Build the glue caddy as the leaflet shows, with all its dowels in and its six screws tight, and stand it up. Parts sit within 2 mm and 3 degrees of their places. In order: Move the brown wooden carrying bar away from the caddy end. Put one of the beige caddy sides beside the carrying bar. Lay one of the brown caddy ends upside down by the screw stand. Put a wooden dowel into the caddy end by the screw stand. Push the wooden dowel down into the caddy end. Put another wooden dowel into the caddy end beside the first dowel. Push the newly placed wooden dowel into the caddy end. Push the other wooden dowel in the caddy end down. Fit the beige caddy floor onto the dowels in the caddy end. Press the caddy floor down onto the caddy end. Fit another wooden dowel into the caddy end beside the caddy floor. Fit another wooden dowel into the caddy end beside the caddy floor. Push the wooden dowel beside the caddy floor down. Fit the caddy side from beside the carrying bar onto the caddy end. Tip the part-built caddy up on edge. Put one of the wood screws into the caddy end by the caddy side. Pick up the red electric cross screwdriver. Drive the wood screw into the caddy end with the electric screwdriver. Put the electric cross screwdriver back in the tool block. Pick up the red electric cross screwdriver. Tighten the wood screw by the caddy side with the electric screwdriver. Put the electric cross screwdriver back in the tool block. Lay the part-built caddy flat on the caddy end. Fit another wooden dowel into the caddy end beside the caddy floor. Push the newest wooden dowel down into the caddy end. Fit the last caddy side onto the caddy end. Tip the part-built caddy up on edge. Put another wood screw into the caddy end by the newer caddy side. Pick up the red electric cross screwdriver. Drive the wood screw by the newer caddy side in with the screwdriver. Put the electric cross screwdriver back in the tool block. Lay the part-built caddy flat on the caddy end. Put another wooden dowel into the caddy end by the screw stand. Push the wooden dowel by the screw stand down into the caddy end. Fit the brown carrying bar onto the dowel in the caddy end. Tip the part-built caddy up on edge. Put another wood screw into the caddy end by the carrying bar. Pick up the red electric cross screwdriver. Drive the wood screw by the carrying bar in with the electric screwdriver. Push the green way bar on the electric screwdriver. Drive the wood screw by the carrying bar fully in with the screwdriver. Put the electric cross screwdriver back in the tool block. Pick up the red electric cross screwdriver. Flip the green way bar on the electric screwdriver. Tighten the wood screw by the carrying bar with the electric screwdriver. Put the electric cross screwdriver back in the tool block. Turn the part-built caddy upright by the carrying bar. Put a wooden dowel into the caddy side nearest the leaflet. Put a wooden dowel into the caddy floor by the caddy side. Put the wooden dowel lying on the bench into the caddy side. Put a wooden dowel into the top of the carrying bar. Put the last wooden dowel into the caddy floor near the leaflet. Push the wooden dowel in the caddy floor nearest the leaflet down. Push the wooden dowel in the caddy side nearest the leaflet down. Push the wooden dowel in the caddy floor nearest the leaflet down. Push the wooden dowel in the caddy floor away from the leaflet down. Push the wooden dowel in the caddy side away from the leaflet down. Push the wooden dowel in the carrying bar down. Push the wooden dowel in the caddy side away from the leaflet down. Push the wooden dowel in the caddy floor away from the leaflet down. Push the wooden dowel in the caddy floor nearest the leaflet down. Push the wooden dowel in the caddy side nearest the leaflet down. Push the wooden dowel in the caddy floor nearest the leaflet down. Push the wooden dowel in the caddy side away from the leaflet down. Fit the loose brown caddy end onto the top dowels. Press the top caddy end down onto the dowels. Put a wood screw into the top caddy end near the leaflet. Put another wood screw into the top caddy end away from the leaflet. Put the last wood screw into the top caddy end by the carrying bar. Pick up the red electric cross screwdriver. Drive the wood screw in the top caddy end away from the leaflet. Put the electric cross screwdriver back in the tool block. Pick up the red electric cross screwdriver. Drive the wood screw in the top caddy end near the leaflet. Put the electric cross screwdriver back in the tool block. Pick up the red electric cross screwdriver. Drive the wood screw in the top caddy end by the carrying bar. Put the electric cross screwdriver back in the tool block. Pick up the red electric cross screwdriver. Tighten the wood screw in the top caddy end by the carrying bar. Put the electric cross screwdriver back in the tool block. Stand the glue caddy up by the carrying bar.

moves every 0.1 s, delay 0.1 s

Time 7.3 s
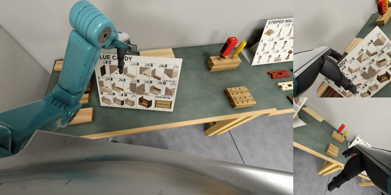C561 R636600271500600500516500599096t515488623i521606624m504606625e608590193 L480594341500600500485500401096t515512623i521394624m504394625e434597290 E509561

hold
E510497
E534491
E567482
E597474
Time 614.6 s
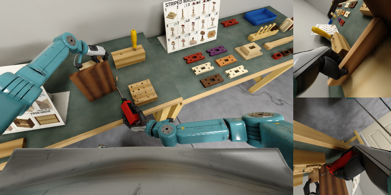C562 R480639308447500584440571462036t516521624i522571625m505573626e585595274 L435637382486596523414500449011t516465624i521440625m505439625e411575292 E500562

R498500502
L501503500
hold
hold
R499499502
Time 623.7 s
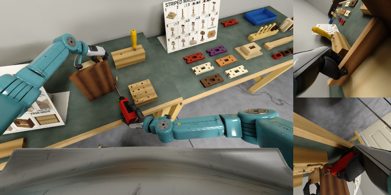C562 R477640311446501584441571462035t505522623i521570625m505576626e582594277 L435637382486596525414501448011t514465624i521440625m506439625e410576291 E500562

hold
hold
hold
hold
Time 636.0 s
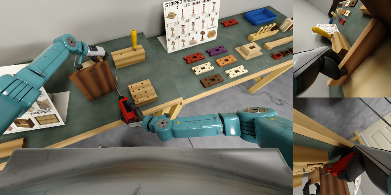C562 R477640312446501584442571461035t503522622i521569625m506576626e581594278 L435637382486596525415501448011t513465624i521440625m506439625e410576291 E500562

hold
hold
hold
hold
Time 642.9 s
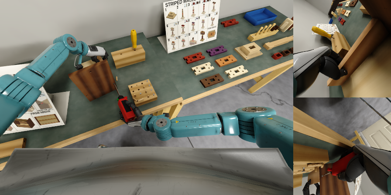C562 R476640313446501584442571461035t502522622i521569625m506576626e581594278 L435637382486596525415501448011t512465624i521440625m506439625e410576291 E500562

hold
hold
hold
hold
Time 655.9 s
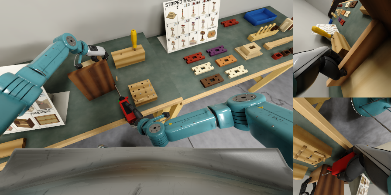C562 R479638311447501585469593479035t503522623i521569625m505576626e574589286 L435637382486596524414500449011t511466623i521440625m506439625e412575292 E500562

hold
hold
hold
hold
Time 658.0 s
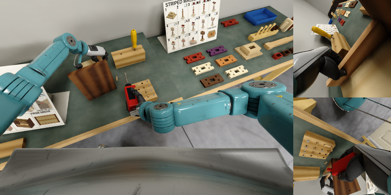C562 R485619318467521592453581464035t501522622i522568625m506576626e580581292 L435637382486596524414500449011t510466623i521440625m503439625e412575292 E500562

R502482513489509504500
R502483512490509504500
R502489508493506503500
R501496503 Lt508457474
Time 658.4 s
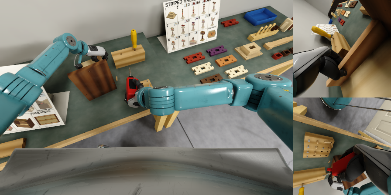C562 R487612323477534591443572460035t501522622i521568625m506576626e579577295 L435637382486596524414500449011t510466623i521440625m503439625e412575292 E500562

hold
hold
R501492506496504502500 L501499498
R502486511491508504500 L502499497
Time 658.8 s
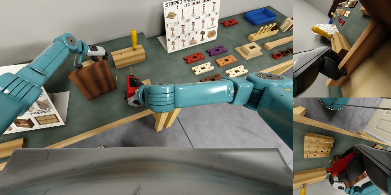C562 R487611324480536591441569459035t501522622i521568625m506576626e579576296 L435637382486596524414500449011t509466623i521440625m503439625e411576292 E500562

R502482514489510504500 L503499496
R502481513489510504500 L503499494
R503481513489510505500 L503499493
R503482513489509505500 L503499494
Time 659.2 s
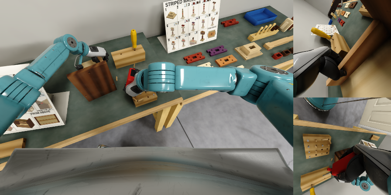C562 R489604330490550586430558458035t501522622i521568625m506576626e578572298 L436637380486596524414500449011t509466623i521440625m503439625e409577290 E500562

R502484513489509504500 L503499495
R500485511489510504500 L502499496
R500489510489510505500
R499491511489510505500 Lt506466484i499523490m502513494
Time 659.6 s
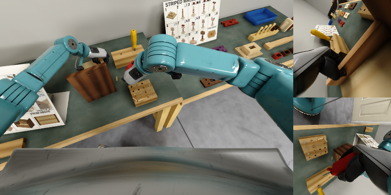C562 R489599334497562578422548459035t501522622i521568625m506576626e577569300 L437637379486596524414501449011t508466623i521441625m503439625e408577289 E500562

R498492511489510504500 Lt502487496i499508497m501505498
R497492511489510504500 Lt500501500i501500500m499500500
R497492511489509504500 Lt501501500i502499500m499499500
R497492511489509505500 L500500500
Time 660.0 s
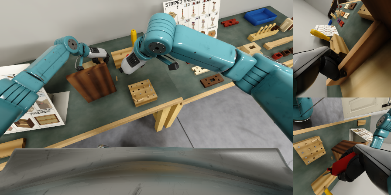C562 R489596340504576565413535464035t501522622i521568625m506576626e572567302 L437637379486596524414500449015t508468624i520439625m503437626e408577289 E500562

R497492511490510505500 Li501500500m500499500
R497493511490510504500 L500499500t500503500i501497500m500496500
R497493512489510504500 L499493500t504510500i501489500m501490499
R497492512489509505500 L499486499t506512500i500488499e491493500
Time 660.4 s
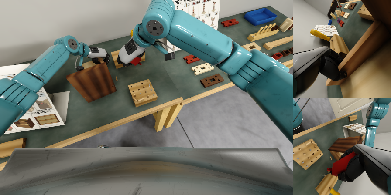C562 R487594344507586550407523473035t501522622i521568625m506576626e568565304 L437636379486596524414500449023t509472624i521434625m503433625e408577289 E500562

R498492511489509505500 L499477499t505507501i500493500m501495500
R498493511489510504500 L500470500i500499500
R499493511489510504500 L501468499t501499500m500501500
R499494511490510504500 L501469497499499499500t501500500i499500500m501500500
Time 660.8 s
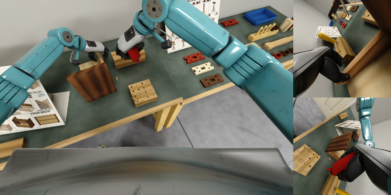C562 R487591348507594534402513484035t501522622i521568625m506576626e564563305 L437625379486596524414500449036t514479624i521428625m504428625e403573289 E500562

R498494511490510504500 L505468495498496496500t501500500m500499500
R498493510489510505500 L507467492498493493500t501501500i500498500
R498494509491511504500 L506468490497492491500
R499496508494512503500 L505469487496492490500t500502500m500498500
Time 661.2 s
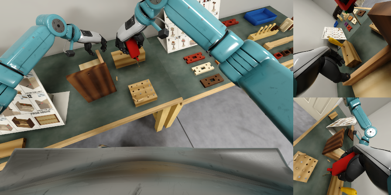C562 R486589352505598518400506498035t500522622i521568625m506576626e561561306 L440611375493598520419506442037t515479624i521427625m504427625e398570287 E500562

R498497506496513503500 L505469487497492490500i500499500
R498498505496514503500 L506471487497492490500t500502500i500499500m500498500
R498498504497515503500 L504475486497492490500i500499500
R498499504497515503500 L501480486497492491500
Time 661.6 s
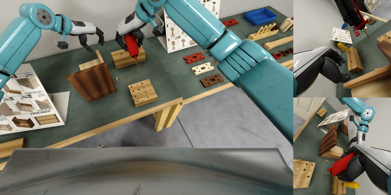C562 R485589354504599511401503515035t500522622i521568625m506576626e560561306 L442600370503599516427513433041t515481624i521426625m504425625e394569284 E500562

R499499504497515502500 L497486485496492491500
R499499505497515502500e501499501 L494490484496492490500
R498498505497515502500 L492493483497492490500
R498498505497514503500 L492495482497492490500
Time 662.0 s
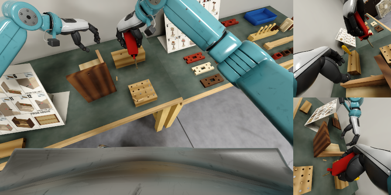C562 R484589356502600505408500540035t500522622i521568625m506576626e560562306 L441593362517598512440520423041t515481624i521425625m504425625e386569276 E500562

R498498503497512502500 L492496482497492490500
R499499502498510502500 L493495482496492490500e484496478
R499499501499507501500 L493495482496492490500
R499499501499504500500 L493494482497492490500t500501500i500499500
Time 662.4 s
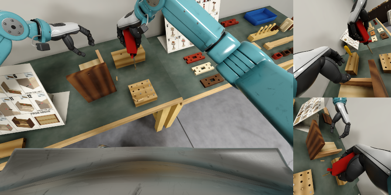C562 R484589357500600501415499552035t500522622i521568625m506576626e560562305 L438591355528595510451524416041t515481624i521425625m504425625e381569269 E500562

R499499500499502500500 L493495482497492491500
L492494482496491491500
L493494482496491490500
L493495481497492490500m500499500
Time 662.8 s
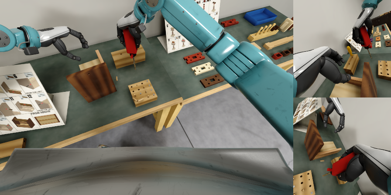C562 R483589357500600500416500555035t500522622i521568625m506576626e559563305 L435589347542590510468525409043t515482624i521424625m504425625e374565257 E500562

R500499500 L492496480497492490500
L492495481497492490500
L493495484497493492500
L495496488498495494500
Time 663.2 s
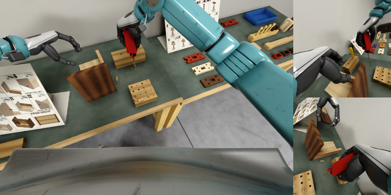C562 R483589357500600500416500555035t500522622i521568625m506576626e559563305 L432586339553584512483525405043t515482624i521424625m504424625e368556246 E500562

L497498492498497496500
Rt509527493m499488497 L499499495499498497500
L500500497
hold
